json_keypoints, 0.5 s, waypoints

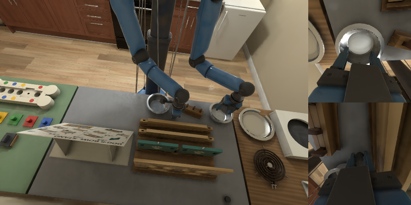R 409 153 46, -1 1 -100, 100 2 -1, 26. L 342 466 78, 0 0 -100, -24 -97 0, 64. Base. Camera 811 9 833, -52 1 -86, -10 99 8
{"right": {"points": [410.8, 151.2, 165.9, 386.0, 152.4, 46.2, 432.3, 153.6, 45.6]}, "left": {"points": [342.0, 466.7, 197.6, 332.0, 425.3, 77.8, 352.3, 507.3, 77.5]}, "base": [0.0, 0.0, 0.000]}

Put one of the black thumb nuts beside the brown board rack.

{"right": {"points": [408.4, 154.4, 135.5, 398.9, 153.9, 15.5, 418.9, 154.5, 15.6]}, "left": {"points": [342.0, 466.1, 197.8, 331.9, 424.7, 77.9, 352.3, 506.7, 77.6]}, "base": [0.1, -0.1, 0.000]}
